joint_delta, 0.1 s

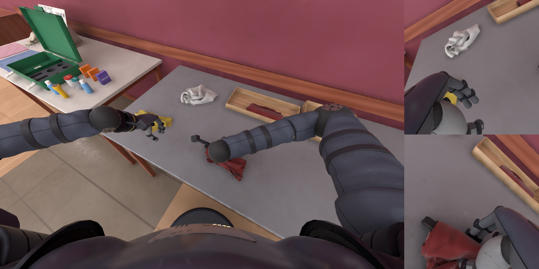R joints 77 25 -111 121 37 -99 132, 423 -91 17, 0 0 -100, 88 -48 0, 19, tips 14 21 125, 24 56 126, 7 54 128, -10 40 66, -21 39 59. L joints 81 68 -96 128 55 -49 57, 457 186 117, -6 -17 -98, -95 31 0, 25, tips 15 -27 124, 23 -67 125, 6 -67 125, -10 -40 66, -21 -39 60. Torso joints 683. Base. Head 0 54. Camera 123 0 584, 58 0 -81, 0 -100 0

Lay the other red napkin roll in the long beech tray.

R500500501501500499500484t502519496i498490497m499492494r500500497l500500498 L500500500500500500500501t500500500i500500500m501500500r500500500l501500500
